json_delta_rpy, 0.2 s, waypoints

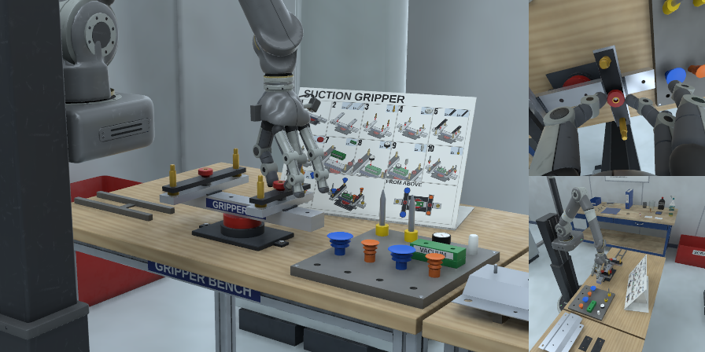R 474 -122 140, -1 -4 -100, -32 -95 4, 31, tips 0 -30 176, 30 94 177, 0 25 177, -30 95 176. Base. Camera -924 -1084 555, 79 57 -24, 58 -81 -1

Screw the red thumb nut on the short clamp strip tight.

{"arm": {"position": {"x": 0.3, "y": 0.1, "z": -0.1}, "rotation": {"roll": 0.4, "pitch": -0.3, "yaw": 27.5}, "thumb": {"thumb_x": 0.0, "thumb_y": 0.8, "thumb_z": -0.2}, "index": {"index_x": 0.0, "index_y": -0.1, "index_z": 0.1}, "middle": {"middle_x": 0.0, "middle_y": -0.7, "middle_z": -0.3}, "ring": {"ring_x": 0.0, "ring_y": -0.1, "ring_z": 0.0}}}
